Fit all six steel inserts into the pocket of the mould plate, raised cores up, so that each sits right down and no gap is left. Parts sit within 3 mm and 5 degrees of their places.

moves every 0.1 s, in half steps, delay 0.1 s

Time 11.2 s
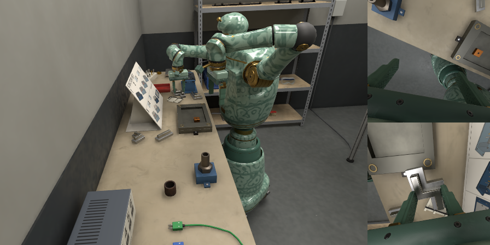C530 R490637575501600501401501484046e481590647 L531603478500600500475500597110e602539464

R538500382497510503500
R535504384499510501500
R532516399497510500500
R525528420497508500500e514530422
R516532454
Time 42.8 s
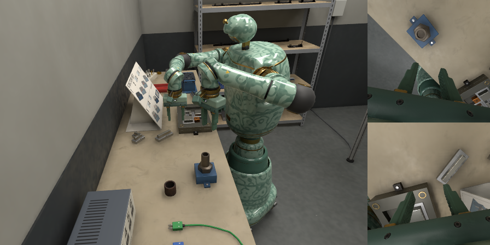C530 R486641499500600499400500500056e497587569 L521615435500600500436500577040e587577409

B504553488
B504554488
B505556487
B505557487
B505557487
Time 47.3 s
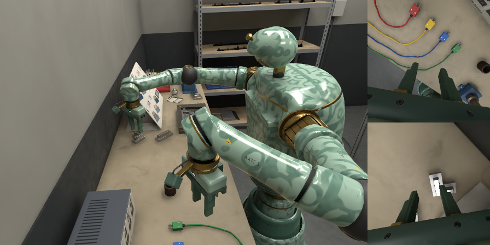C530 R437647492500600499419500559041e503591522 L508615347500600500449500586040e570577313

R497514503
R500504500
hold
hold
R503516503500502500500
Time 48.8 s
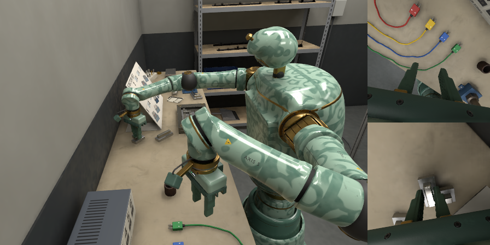C530 R437659494500600500420500560013e504597522 L508615347500600500449500586040e569577313

hold
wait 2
R503474500500504500500
R507446499500508500500
R531422495500514500500
R560412489500520500500
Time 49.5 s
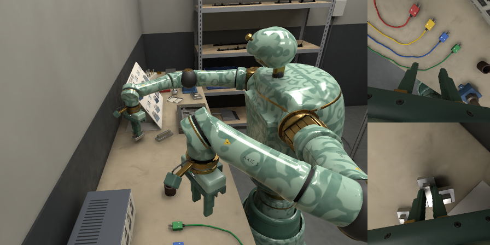C530 R439650493500600500424500565013e504592527 L508616347500600500449500586040e569577313

R588428484500526500500
R606456480501528499500e529490573
R616480479501530499500e527506565
R620490483500532497500
R620494497500530497500
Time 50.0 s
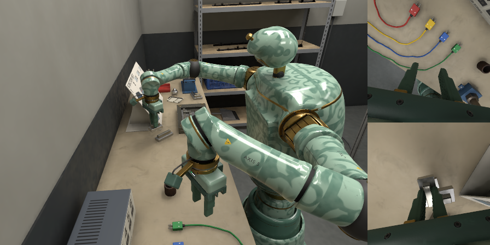C530 R467640488500600500444500583013e512589546 L508616347500600500449500586040e569577313

R617492511500530500500
R613494533500532497500
R607494549500532497500
R597494568500532497500
R587496580501530499500
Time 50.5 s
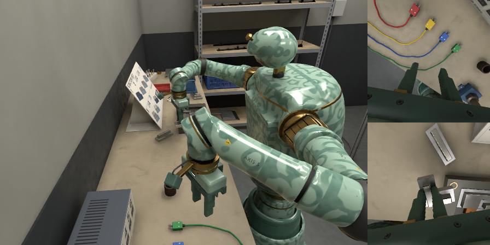C530 R495639498499600500470500595013e526592565 L508615347500600500449500586040e569577313

R582496587501528499500
R577496587501526499500
R567504577500524497500
R556514563500518497500
R533522537501512499500
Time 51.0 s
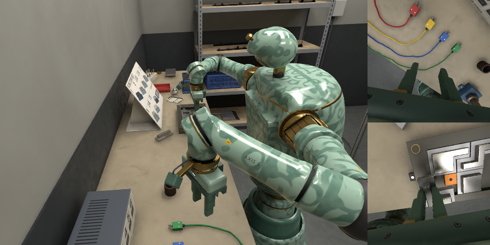C530 R514640520500600499492501600013e552593582 L508615347500600500449500586040e570577313

R514524514
R503514503
hold
hold
R503496500
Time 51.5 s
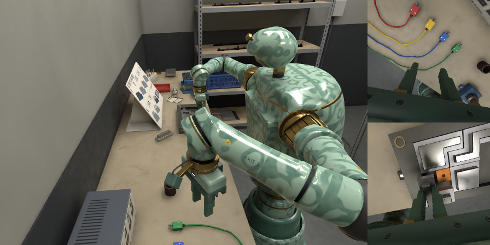C530 R515644522500600500495500600013e555594583 L508615347500600500449500586040e569577313

hold
R501498504499500499500
R500498508499502499500
R501498510499502499500
R501500507
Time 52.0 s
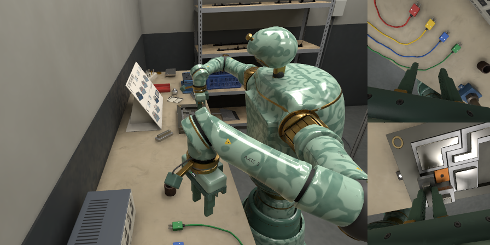C530 R515644523501600499495501600013e557594583 L508615347500600500449500586040e569577313

R501504501499500499500
R501506499
R501506499
R501506499
R501506499
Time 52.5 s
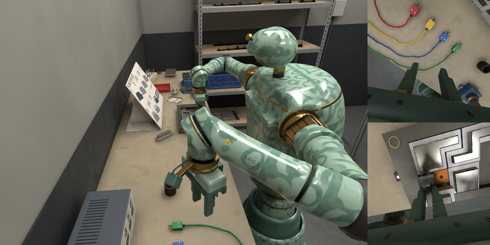C530 R515647523501600498495502600013e558595583 L508615347500600500449500586040e569577313

R500506500
R501506501
R503506500
R501506499
R501508499
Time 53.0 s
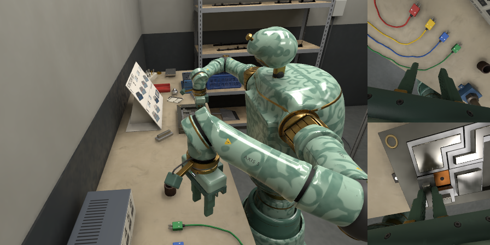C530 R516650523501600498495502600013e558595583 L508615347500600500449500586040e569577313

R500508500
R501506501
R501506501
R503506500
R503508500500500500510
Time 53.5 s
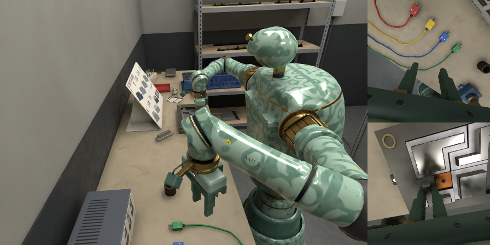C530 R515653523501600498495502600013e558596583 L508615347500600500449500586040e569577313

R501506499
R500500500
hold
hold
hold
R501478499500498500500
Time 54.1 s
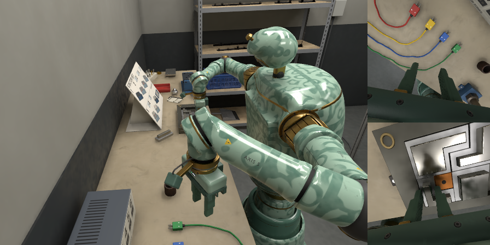C530 R515654523501600498495502600023e558596583 L508615347500600500449500586040e569577313

R494458497501494501500
R465454481501484501500
R434464464500472500517
R416480456500466500500
R410494454501462501500
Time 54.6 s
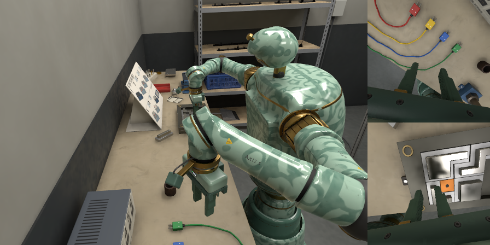C530 R506644518501600498480502598039e544595578 L508615347500600500449500586040e569577313

R412502452501460501500e416492445
R407504451501458501500
R407504451500460503500
R410506454500462503500
R421510459500468503500
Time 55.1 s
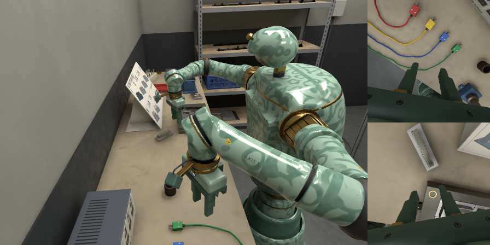C530 R481645505501600500445501584040e523593561 L508616347500600500449500586040e569576313

R437514467500476503500
R461520480500486503500
R485524493500492503500
R497516500
hold
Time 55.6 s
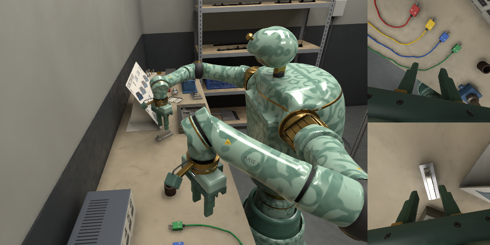C530 R469650498500600501432500574040e517594554 L508615347500600500449500586040e570577313

hold
R500512503
R500528506499502501500
R501536507
R501534504
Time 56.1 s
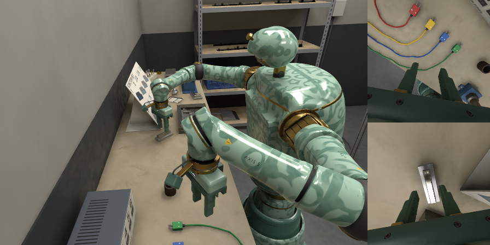C530 R469654499499600500433500574040e517597554 L508615347500600500449500586040e570577313

R501524501
R500514500
hold
hold
R503500500500500500460
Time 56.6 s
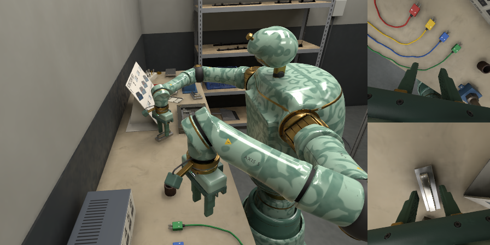C530 R469659499499600500433500574040e517599554 L508615347500600500449500586040e570577313

hold
hold
hold
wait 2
R501472501500504500500
R504442507500508500500
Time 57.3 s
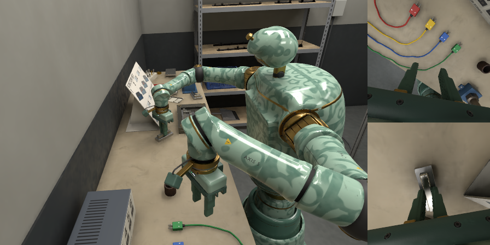C530 R469659499500600500433500574013e518599555 L508615347500600500449500586040e570577313

R514412526500516500500
R528402548500524500500
R540422575500528500500
R552456597500530500500
R559482607500532500500
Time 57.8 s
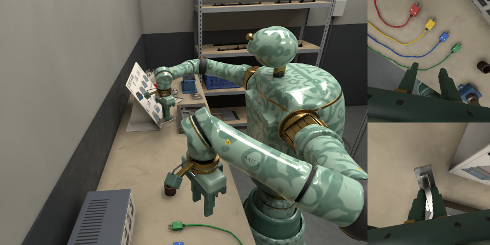C530 R476639512499600500449500586013e529590567 L508615347500600500449500586040e570577313

R561496608501532499500
R559502610500532497500
R559504610499532499500
R561502611500530500500
R559504607501528499500
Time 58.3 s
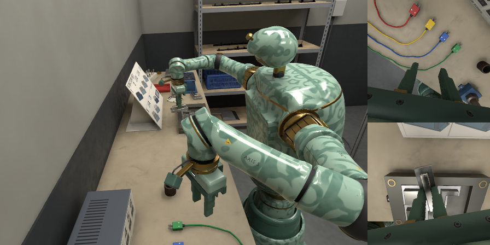C530 R491639542500600499476501597013e556592583 L508615347500600500449500586040e570577313

R554512595501526499500
R543518578501520499500
R526524547500512500500
R512526519500506500500
R504516504
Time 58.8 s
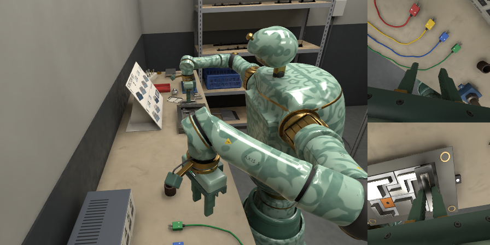C530 R502645562500600499494501600013e571593586 L508615347500600500449500586040e570577313

hold
hold
R501496499
R501498499
R501502501
R501504501500502500500
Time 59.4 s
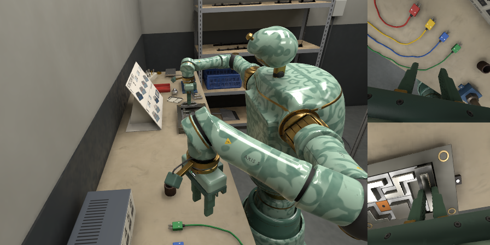C530 R502647562500600500494500600013e572593586 L508615347500600500449500586040e570577313

R501506501
R500506500
R501504499
R501504499
R503506500
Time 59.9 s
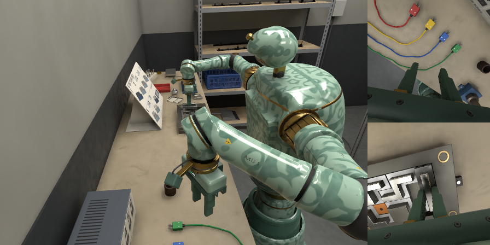C530 R502649563500600500495500600013e572593586 L508615347500600500449500586040e570577313

R500506500
R501506499
R500504497
R500504497
R501506499
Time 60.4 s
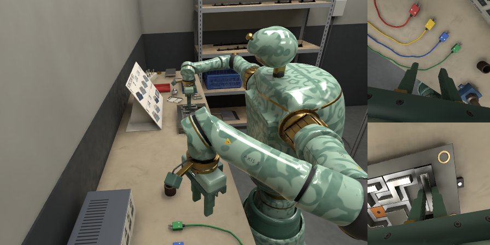C530 R502652563500600500495500600013e571594586 L508615347500600500449500586040e570577313

R501506499
R501508499500500500510
hold
hold
hold
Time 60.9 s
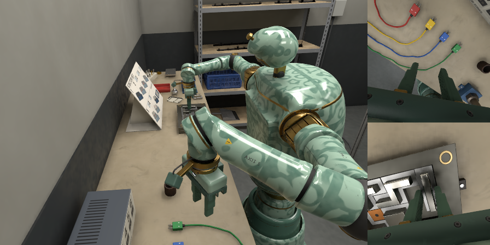C530 R502654563500600500495500600023e571594586 L508615347500600500449500586040e570577313

hold
hold
R501474504500504500500
R503452514500514500500
R508452543500532500500
R513468574500550500517
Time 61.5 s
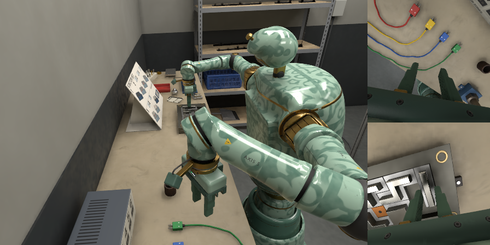C530 R503647565500600500503500600023e573593586 L508615347500600500449500586040e570577313

R516484588500558500500
R516496588500560500500
R514500584501560499500
R513502582501560499500e516506502
R515504581501560499500e510506502
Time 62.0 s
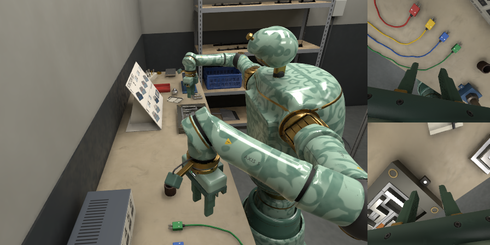C530 R507644588500600499555501584040e580593587 L508615347500600500449500586040e570577313

R514504584503560500500e507504502
R516502585503558500500e501500501
R514502586501558501500e494500500
R513506582500552500500e489500500
R512512572501544499500e483502500
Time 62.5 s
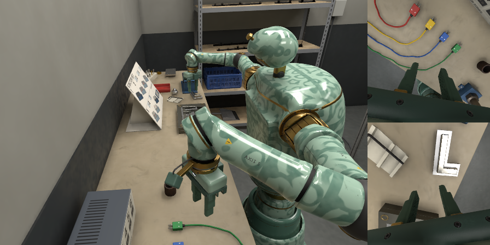C530 R511646611500600499591501542040e579593587 L508615347500600500449500586040e570577313

R506520547503530500500
R504524521503516500500
R501516507
hold
hold
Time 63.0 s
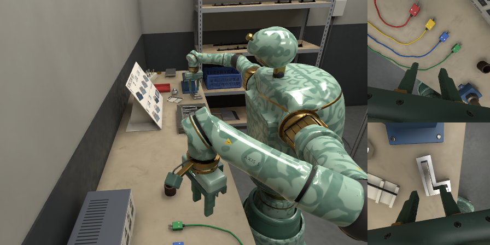C530 R512650620500600500597500523040e577594587 L508615347500600500449500586040e570577313

hold
R503512503
R504528507
R504536507
R501534504
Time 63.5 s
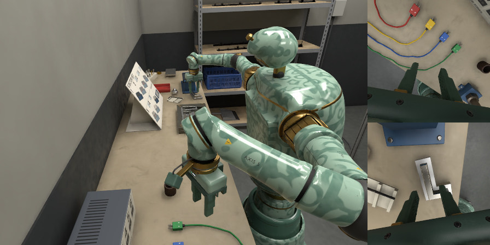C530 R513654621500600500597500524040e577594587 L508615347500600500449500586040e569577313

R501524501
R500512500
R500506500
hold
hold
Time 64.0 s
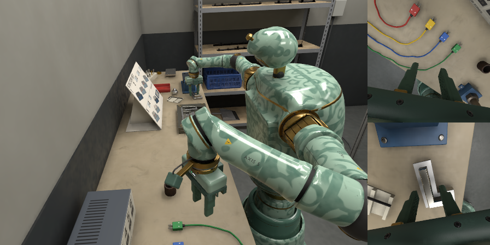C530 R512659621500600500597500524040e576595587 L508615347500600500449500586040e569577313

R501498499499500501460
hold
hold
hold
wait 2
R500472500500494500500
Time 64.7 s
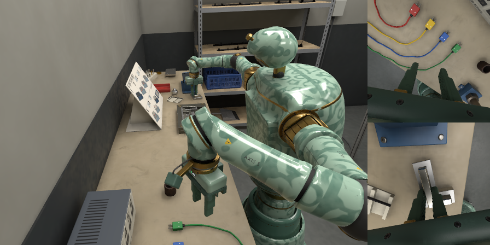C530 R513659621500600500597500524013e576595587 L508615347500600500449500586040e569577313

R500440494500482500500
R502412470501464501500
R502400445501450501500
R501420418500442500500
R500454400499440499500e524502502
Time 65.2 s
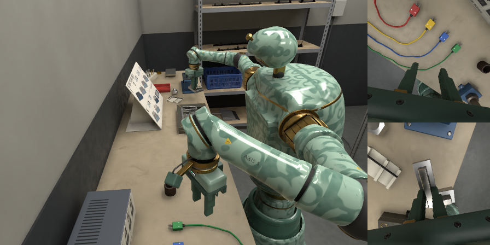C530 R513640610500600500583500556013e582592587 L508615347500600500449500586040e569577313

R501480393500438500500e521506499
R503492391500438500500e517504500
R504500390499438499500
R503502388497438500500
R503502385499438499500
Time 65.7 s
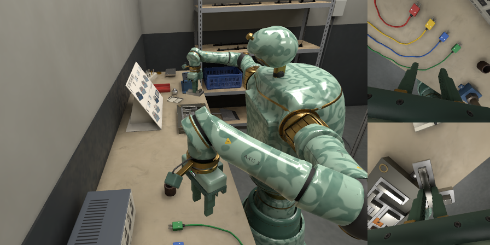C530 R513639581500600500538500592013e585593587 L508615347500600500449500586040e570576313

R503502385500440500500
R501508393500446500500
R503518408499456499500
R504524443499472499500
R502524476499488501500
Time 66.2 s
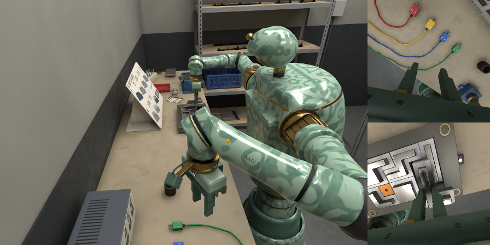C530 R513644556501600501496499600013e579593587 L508615347500600500449500586040e570576313

R502514493499496501500
R501502499500498500500
hold
hold
hold
hold
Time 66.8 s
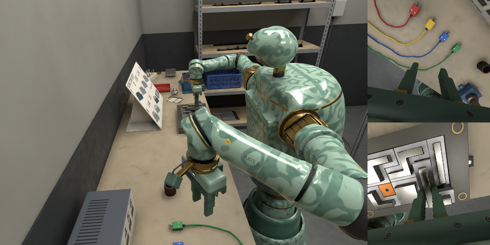C530 R513647556500600500494500600013e579593587 L508615347500600500449500586040e570576313

R501498499
R501502499
R501506499
R500506500
R501506501
R503506500
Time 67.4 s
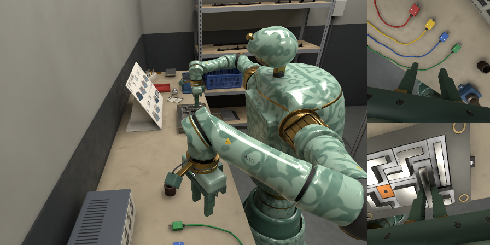C530 R513649556500600500494500600013e579593587 L508615347500600500449500586040e570576313

R501506499
R501504499
R500506500
R500506500
R503504500
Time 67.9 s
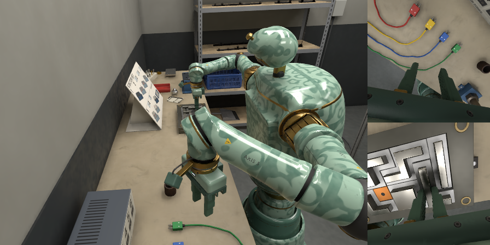C530 R513652556500600500494500600013e579593587 L508615347500600500449500586040e570576313

R503508500500500500510
hold
hold
hold
hold
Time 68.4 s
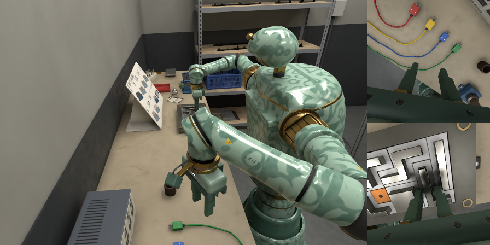C530 R513654556500600500494500600023e579593587 L508615347500600500449500586040e570576313

hold
R501478501
R503456509
R511442537e527502502
R520440567500500500537e544504499
R526448589e551504498
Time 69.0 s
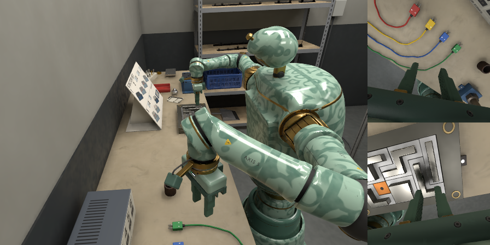C530 R515642563500600500494500600041e585593587 L508616347500600500449500586040e570577313

R528458598
R530466602
R530468602
R530468605
R530470602
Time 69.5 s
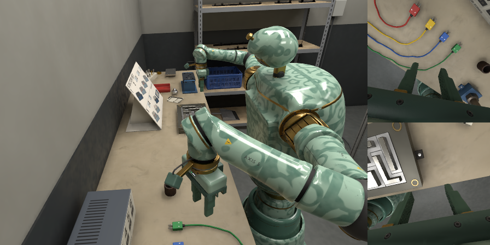C530 R523632590500600499494501600060e595591585 L508615347500600500449500586040e570577313

R526474589e511492497
R522476574e504494499
R515482555e497494500
R509490535
R505496517
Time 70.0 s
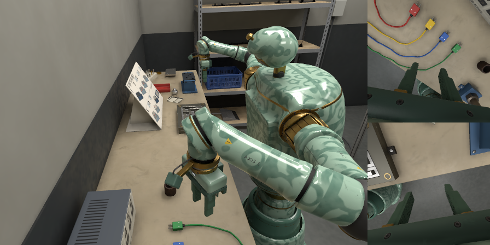C530 R528627608500600499494501600060e595589585 L508615347500600500449500586040e570577313

R503498506
hold
hold
hold
hold
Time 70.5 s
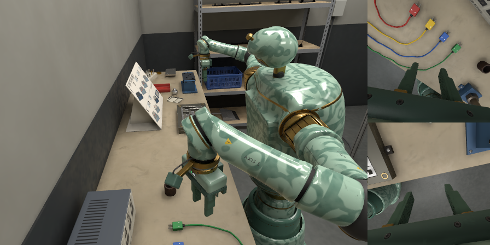C530 R529627609500600500494500600060e596589585 L508615347500600500449500586040e570577313

hold
hold
hold
hold
hold
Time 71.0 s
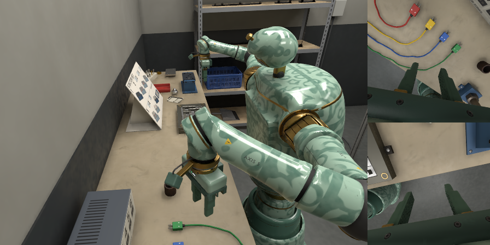C530 R529627609500600500494500600060e596589585 L508615347500600500449500586040e570577313

done
